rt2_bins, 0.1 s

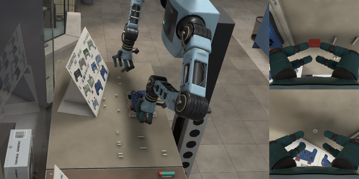R 263 -248 51, 15 8 -98, -51 86 -1, 44, tips 19 -30 114, 19 30 114, -19 30 114, -19 -30 114. L 213 178 46, 21 0 -98, 0 100 0, 21, tips 19 19 109, 19 -18 109, -19 -12 106, -19 12 106. Base. Camera 520 1326 1069, -18 -79 -58, -98 13 12

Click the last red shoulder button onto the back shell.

0 128 128 128 128 128 128 154 128 128 128 128 128 128 128 128 128 128 128 128 132 110 129 128 128 128 242 128 128 128 128 128 128 128 128 128 128 128 128 128 128 128
